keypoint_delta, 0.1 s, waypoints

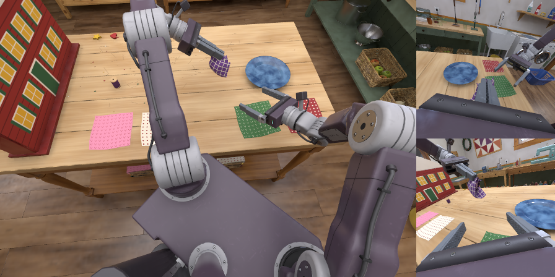R 172 584 453, -61 34 72, 76 0 65, 110. L 42 493 580, 87 47 -15, -17 1 -98, 2. Camera 698, 0 90 44, 100 0 0

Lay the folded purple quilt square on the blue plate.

R498496504500500500500500500 L500500500500500505498500496
